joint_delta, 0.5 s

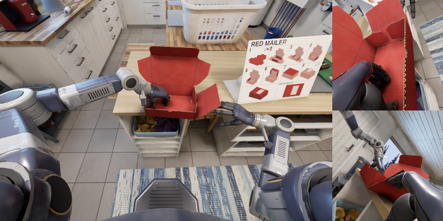R joints 80 25 -51 81 108 -98 -84, 419 -249 926, 29 71 -64, 24 59 77, 96, tips 15 -10 123, 21 104 125, 4 105 126, -12 105 121, -28 104 102. L joints 36 80 -95 90 88 -49 -13, 498 31 917, 0 0 -100, -42 91 0, 45, tips 15 -17 124, 21 -77 125, 4 -76 125, -12 -77 121, -28 -79 109. Torso joints 571. Base. Head 0 54. Camera 104 -1 1425, 58 0 -81, 0 -100 0

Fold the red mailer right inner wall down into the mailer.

R411549509506530558544471t500518501i499486501m500484499r500483500l501486507 L500493492498495504498501t501500500i500498501m501500501r500500500 B500500500
